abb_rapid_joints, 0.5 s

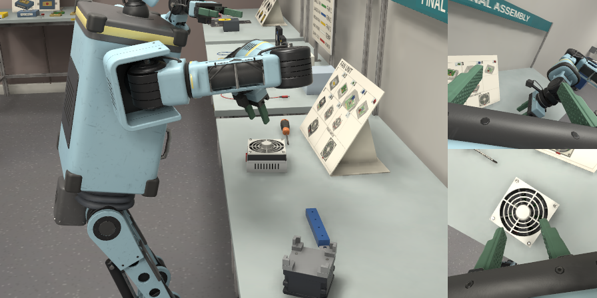R joints 111 20 -101 121 -115 74 83, 406 0 174, 39 18 -90, 40 -92 -1, 50. L joints 44 47 13 134 -79 64 2, 386 216 460, 49 -87 -7, -86 -49 14, 110. Torso joints 488. Base. Camera -220 -1513 756, 29 87 -39, 94 -33 -2
T_ROB_R: MoveAbsJ [110.7,20.3,-101.2,121.2,-115.4,74.2,83.0], vmax, fine, tool0;
T_ROB_R: g_MoveTo 49.7;
T_ROB_L: MoveAbsJ [43.7,46.7,13.2,134.0,-79.1,64.1,2.5], vmax, fine, tool0;
T_ROB_L: g_MoveTo 110.0;
Set_torso [488.3];
Set_base [0.0,0.0,0.0];

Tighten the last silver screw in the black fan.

T_ROB_R: MoveAbsJ [110.9,24.5,-101.5,124.2,-117.2,69.5,73.6], vmax, fine, tool0;
T_ROB_L: MoveAbsJ [43.9,46.7,13.2,134.0,-79.1,64.1,2.6], vmax, fine, tool0;
Set_base [0.0,-0.1,0.0];
